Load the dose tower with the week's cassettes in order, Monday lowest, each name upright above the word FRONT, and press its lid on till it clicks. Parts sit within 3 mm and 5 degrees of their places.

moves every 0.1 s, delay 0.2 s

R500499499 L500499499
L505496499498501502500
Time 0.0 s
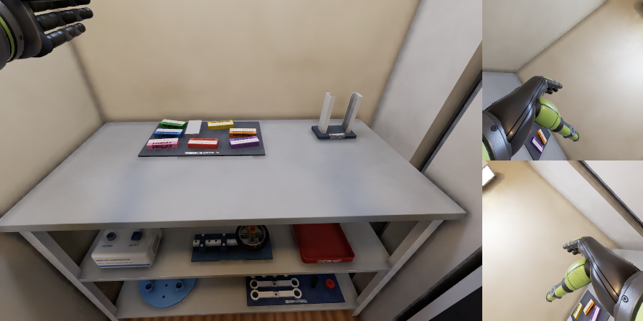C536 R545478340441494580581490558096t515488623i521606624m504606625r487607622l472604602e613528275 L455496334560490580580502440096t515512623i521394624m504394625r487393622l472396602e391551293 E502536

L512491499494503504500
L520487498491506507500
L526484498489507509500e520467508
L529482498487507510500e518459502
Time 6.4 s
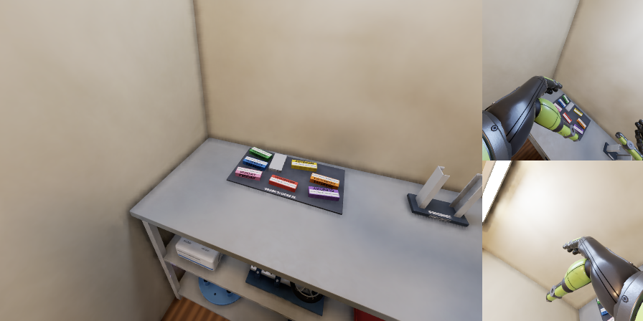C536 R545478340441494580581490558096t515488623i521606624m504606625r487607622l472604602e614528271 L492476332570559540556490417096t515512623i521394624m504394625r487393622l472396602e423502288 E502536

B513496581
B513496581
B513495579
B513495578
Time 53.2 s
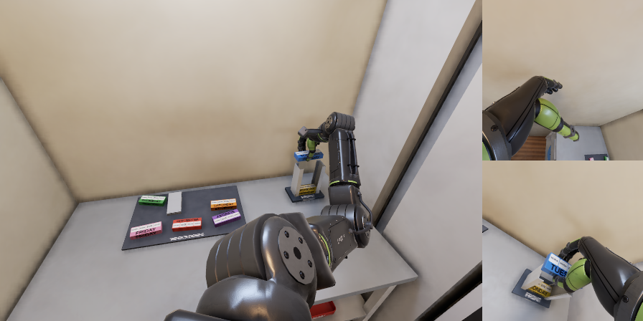C534 R564609423498599514481486597034t515520624i523569625m506569625r490543556l478542551e558596327 L396477236471559575590490542096t515512623i521394624m504394625r487393622l472396602e429503159 E421533

R499506498
hold
hold
hold
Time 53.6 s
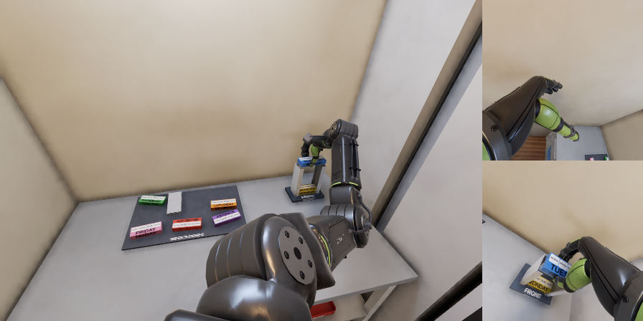C534 R568616424497599512481488597034t515520624i523569625m506569625r490543556l478542551e558597327 L396477236471559575590490542096t515512623i521394624m504394625r487393622l472396602e429503159 E421533

hold
hold
R498499499
hold
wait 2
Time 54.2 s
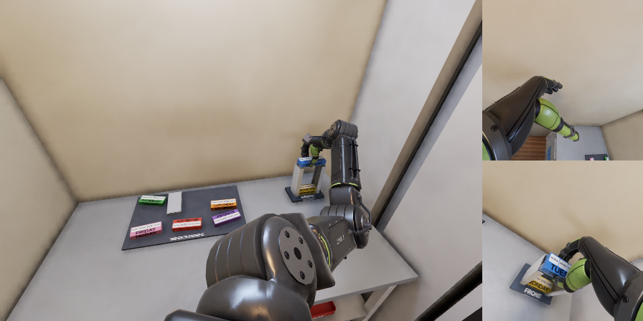C534 R567616424497599512481487597034t515520624i523569625m506569625r490543556l478542551e558597327 L396477236471559575590490542096t515512623i521394624m504394625r487393622l472396602e429503159 E421533

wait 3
R499499500499500500500
R498499501498500500500
R498500501498500501500
R499502500
R500503499
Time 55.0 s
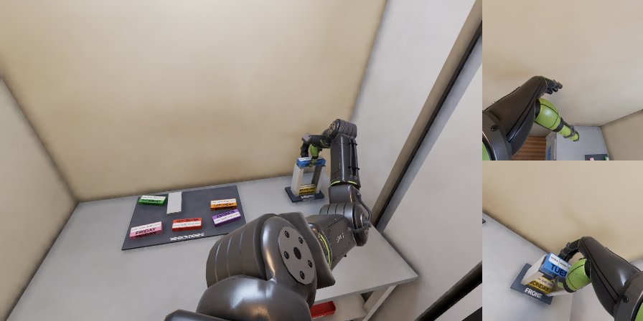C534 R567616424497599510481489598034t515520624i523569625m506569625r490543556l478542551e558596328 L396477236471559575590490542096t515512623i521394624m504394625r487393622l472396602e429503159 E421533

R500503498
R499503499
R499503499
R499503499
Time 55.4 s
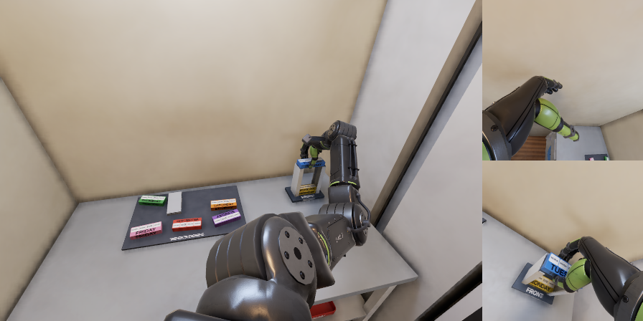C534 R567618424496599510481490598034t515520624i523569625m506569625r490543556l478542551e557597328 L396477236471559575590490542096t515512623i521394624m504394625r487393622l472396602e429503159 E421533

R499503499
R499502499
hold
hold
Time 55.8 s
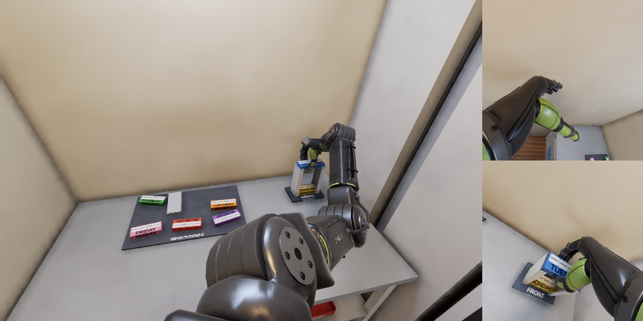C534 R567620424496599510481490598034t515520624i523569625m506569625r490543556l478542551e557597328 L396477236471559575590490542096t515512623i521394624m504394625r487393622l472396602e429503159 E421533

hold
R499505499
R500512499
R500519499
R499522499
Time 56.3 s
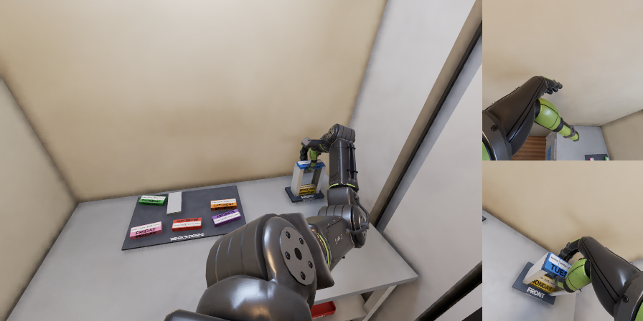C534 R567621424496599510481490598034t515520624i523569625m506569625r490543556l478542551e557598328 L396477236471559575590490542096t515512623i521394624m504394625r487393622l472396602e429503159 E421533

R499526499
R499529499
R499529499
R499527499
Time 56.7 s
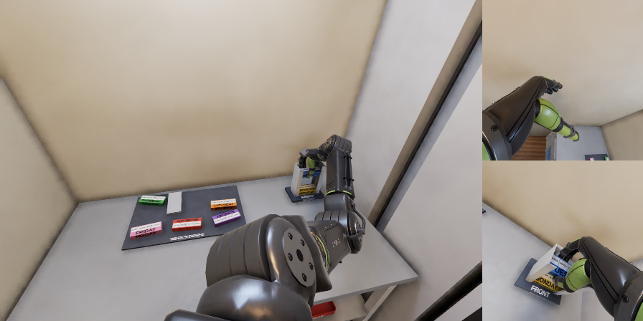C534 R567632424496599510481490598034t515520624i523569625m506569625r490543556l478542551e555602326 L396477236471559575590490542096t515512623i521394624m504394625r487393622l472396602e429503159 E421533

R499524500
R499520499
R499514499
R500509499
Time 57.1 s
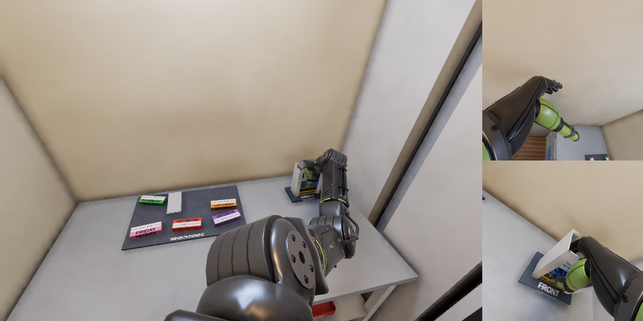C534 R567644424496599510481490598034t515520624i523569625m506569625r490543556l478542551e552605326 L396477236471559575590490542096t515512623i521394624m504394625r487393622l472396602e429503159 E421533

hold
R499500499
hold
hold
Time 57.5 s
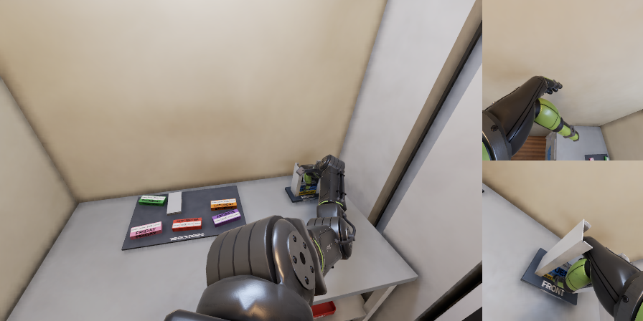C534 R567649425496599510481490598034t515520624i523569625m506569625r490543556l478542551e551606326 L396477236471559575590490542096t515512623i521394624m504394625r487393622l472396602e429503159 E421533

Rt502529491i499485496m500487496
R500499499t500510498i500495499m500495499
R500498499t500499500i500501500m500501500
R500496499t500497500i499503500m500503500
R499489499t500496500i499505500m500505500
R499479499t500489500i500514500m500514500r500498503l501498503
R499467499t500491500i501511500m500511500r500497504l501497504
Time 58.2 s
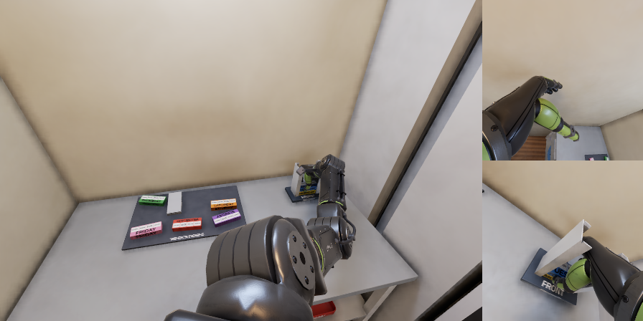C534 R567649424496599510481490598039t515518624i523571626m506571625r490543556l478542551e551606326 L396477236471559575590490542096t515512623i521394624m504394625r487393622l472396602e429503159 E421533

R499457499t501496500m500506500r500500505l500499503
R499451499r500500504l500499502
R499448498r500500502l500500502
R495447497501500499500t500501500r500500502
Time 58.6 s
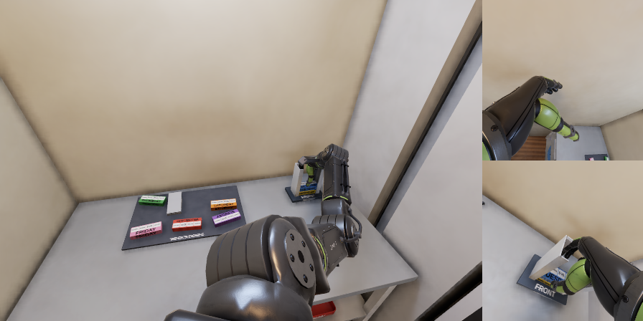C534 R567636424497599510481490598060t515509624i524583626m506583625r490541560l478540554e554603326 L396477236471559575590490542096t515512623i521394624m504394625r487393622l472396602e429503159 E421533

R488452495502500499500r500500502l501500502
R473469489504500498500r500500502e499509494
R458486483507501497500r500500502l500500502
R451500480509501498500l500500502
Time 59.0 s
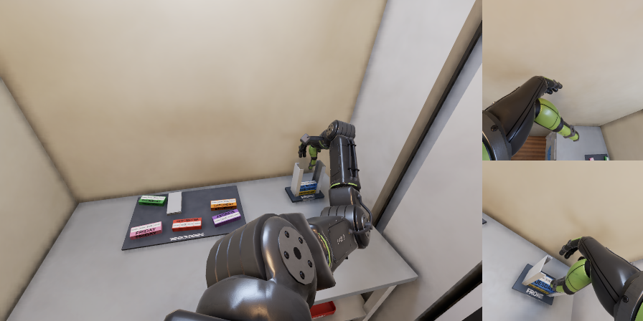C534 R565614423497599512481488598059t515510624i524584626m506583625r490541563l478540557e558597327 L396477236471559575590490542096t515512623i521394624m504394625r487393622l472396602e429503159 E421533

R448506479510500499500r500499501
R448509479509500499500r500499501
R450510479508500500500
R451510479508500501500
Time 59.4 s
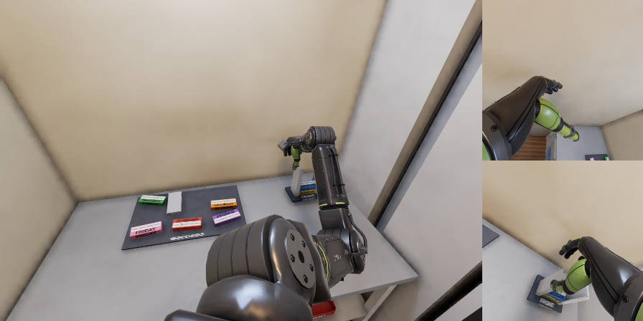C534 R545612416501597525482476595059t515510624i524584626m506583625r490541565l478539559e554610318 L396476236471559575590490542096t515512623i521394624m504394625r487393622l472396602e430503159 E421533

R451510479507500502500
R452509480505500503500
R452509480503501503500
R452509481501501503500
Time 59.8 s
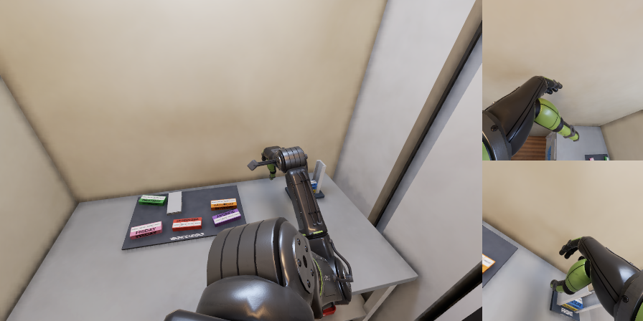C534 R524616408501593536483464592059t515510624i524584626m506583625r490540566l478539559e546622308 L396476236471559575590490542096t515512623i521394624m504394625r487393622l472396602e430503160 E421533

R452509482500500503500
R453508482498500504500
R453508481497500504500
R453508481495500503500
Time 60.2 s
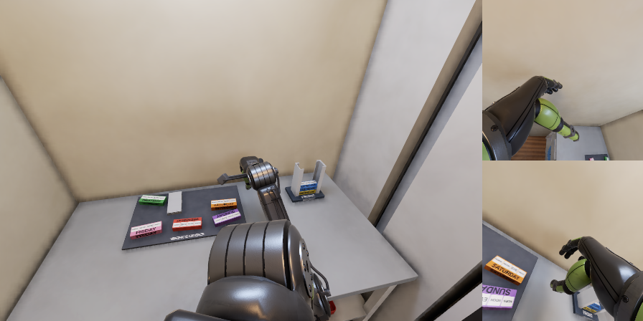C534 R500621399497592539486461591059t515510624i524584626m506583625r490540566l478539559e531631303 L396476237471559575590490542096t515512623i521394624m504394625r487393622l472396602e430503160 E421533

R453508482494500502500
R452509482493501501500
R452510481492501500500
R452510481491500499500
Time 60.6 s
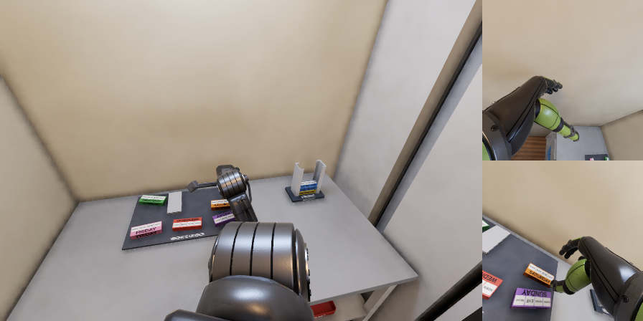C534 R481625392493594533488466593059t515510624i524584626m506583625r490540566l478539559e521634303 L396476237471559575590490542096t515512623i521394624m504394625r487393622l472396602e430503160 E421533

R453511482491500499500
R456516484492500498500
R460522485493500497500
R472526488495501498500
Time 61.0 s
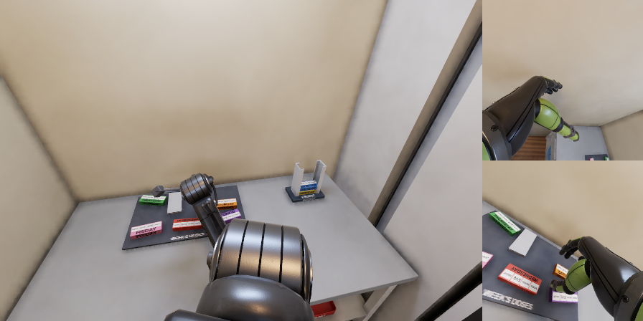C534 R457631383495598519489480597059t515510624i524584626m506583625r490540566l478539559e502635305 L396477237471559575590490542096t515512623i521394624m504394625r487393622l472396602e430503160 E421533

R484527493497501499500e501500496
R494522496498500499500e511500502
R500514499e512500502
R501507499e507500501
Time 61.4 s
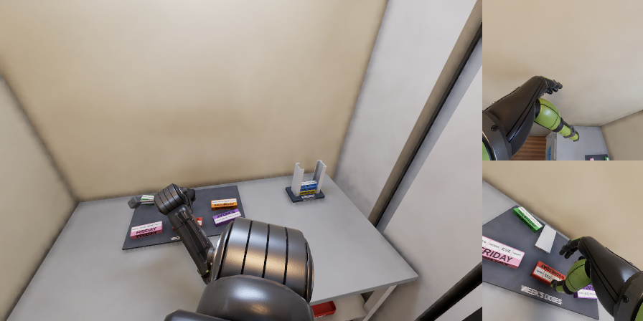C534 R447642379498599513489487599059t515510624i524584626m506583625r490540566l478539559e499635303 L396477237471559575590490542096t515512623i521394624m504394625r487393622l472396602e431503160 E421533

hold
hold
hold
hold
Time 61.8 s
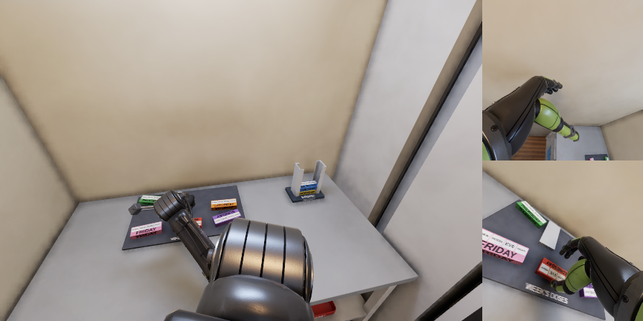C534 R446646378499599512489488599059t515510624i524584626m506583625r490540566l478539559e502635304 L396477237471559575590490542096t515512623i521394624m504394625r487393622l472396602e430503160 E421533

hold
hold
R502498500
hold
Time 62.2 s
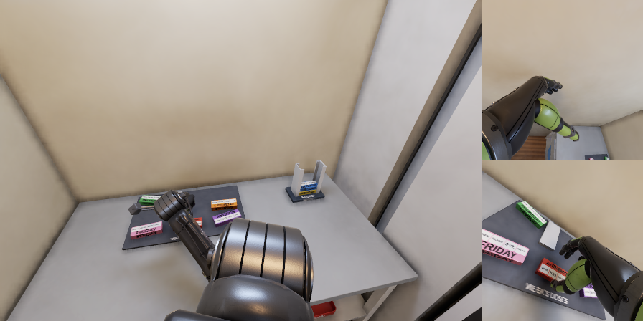C534 R446646379499599512489488599059t515510624i524584626m506583625r490540566l478539559e502635304 L396477237471559575590490542096t515512623i521394624m504394625r487393622l472396602e430503160 E421533

hold
hold
R501506500
R501513501
R502516500
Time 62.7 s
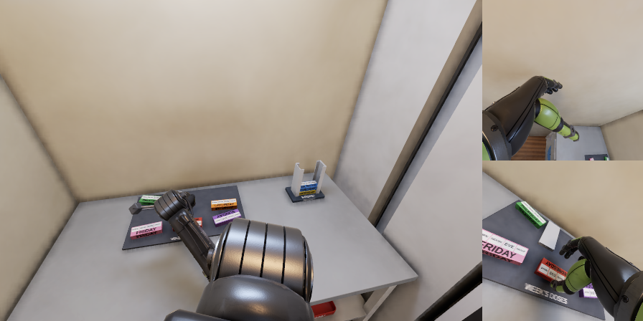C534 R447646379499599512489488599059t515510624i524584626m506583625r490540566l478539559e502635304 L396477237471559575590490542096t515512623i521394624m504394625r487393622l472396602e430503160 E421533

R501516499
R501515499e507501497
R501511499e509500501
R501505499e506500502
